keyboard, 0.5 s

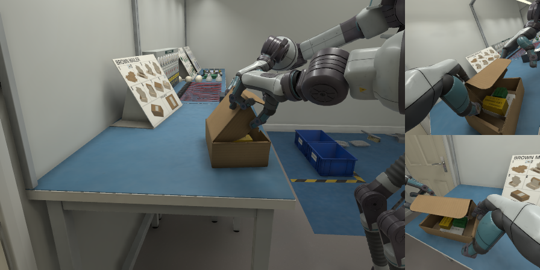R 164 203 941, 2 82 -57, -100 0 -5, 90, tips 21 2 153, 30 113 155, 6 113 155. L 111 183 713, -29 82 48, 66 54 -52, 34, tips 22 -21 153, 21 -96 155, 9 -54 93. Base. Camera 332, 0 32 95, 100 0 0

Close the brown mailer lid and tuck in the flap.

R> d5 f4 w13 x1 L> d9 f8 s1 k3 e1 j4 thumb 0 3 0 index 1 -2 -1
